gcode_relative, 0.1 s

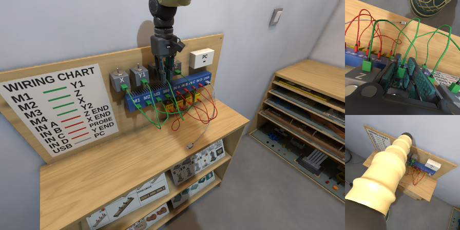R 773 -195 1110, -1 1 -100, 0 100 1, 19. Camera 278 96 1387, 64 -42 -64, -55 -84 1

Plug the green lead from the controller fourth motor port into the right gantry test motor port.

G91 G1 X1.6 Y-0.1 Z0.0 A0.0 B0.0 C0.0 S9.3
